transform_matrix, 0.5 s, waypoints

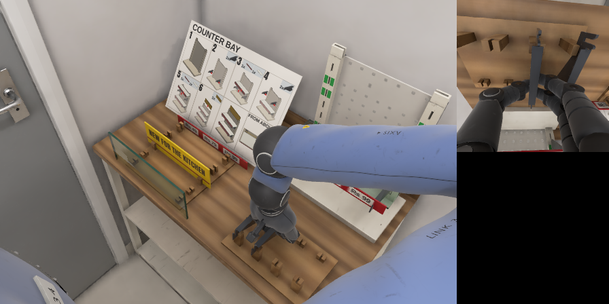R 622 -68 68, 29 4 -95, 4 100 6, 0, tips 0 -11 176, 15 10 178, -15 10 178. Camera 152 -312 934, 50 43 -75, 65 -76 0
matrix: -0.955 0.038 0.295 0.622 0.053 0.998 0.043 -0.068 -0.292 0.057 -0.955 0.068; gripper: 0.000; thumb: 0.000 -0.011 0.176; index: 0.015 0.010 0.178; middle: -0.015 0.010 0.178

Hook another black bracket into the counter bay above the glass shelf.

matrix: -0.955 0.037 0.295 0.636 0.052 0.998 0.043 -0.078 -0.293 0.057 -0.954 0.139; thumb: 0.000 0.009 0.166; index: 0.015 -0.007 0.170; middle: -0.015 -0.004 0.171
